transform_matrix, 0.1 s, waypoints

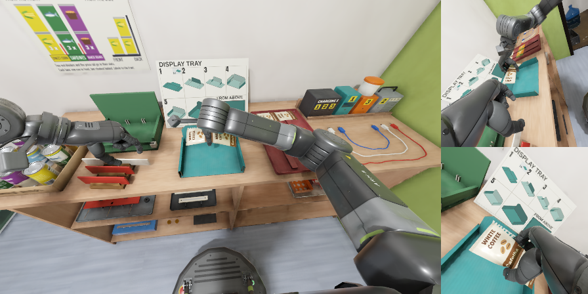R 524 1 100, 11 0 -99, 99 0 11, 51, tips 15 13 124, 21 77 125, 4 79 125, -13 73 122, -28 75 109. L 390 230 166, 8 -13 -99, -49 86 -15, 29, tips 15 -16 124, 15 -77 125, 7 -44 74, -10 -41 66, -22 -39 60. Base. Head -5 44. Camera 109 -5 495, 67 -6 -74, -9 -100 1
right matrix: -0.001 0.994 0.112 0.524 1.000 0.001 0.002 0.001 0.002 0.112 -0.994 0.100; gripper: 0.051; thumb: 0.015 0.013 0.124; index: 0.021 0.077 0.125; middle: 0.004 0.079 0.125; ring: -0.013 0.073 0.122; little: -0.028 0.075 0.109
left matrix: -0.866 -0.494 0.079 0.390 -0.501 0.855 -0.133 0.230 -0.002 -0.155 -0.988 0.166; gripper: 0.029; thumb: 0.015 -0.016 0.124; index: 0.015 -0.077 0.125; middle: 0.007 -0.044 0.074; ring: -0.010 -0.041 0.066; little: -0.022 -0.039 0.060
base: 0.000 0.000 0.000
head: -0.086 0.767

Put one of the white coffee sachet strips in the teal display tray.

right matrix: 0.000 0.993 0.121 0.527 1.000 0.001 -0.002 0.007 -0.002 0.121 -0.993 0.088; thumb: 0.014 0.013 0.124; index: 0.021 0.078 0.125; ring: -0.013 0.074 0.122
left matrix: -0.871 -0.484 0.085 0.390 -0.491 0.861 -0.130 0.230 -0.010 -0.155 -0.988 0.167; gripper: 0.028; ring: -0.010 -0.041 0.065; little: -0.021 -0.039 0.060
head: -0.092 0.766
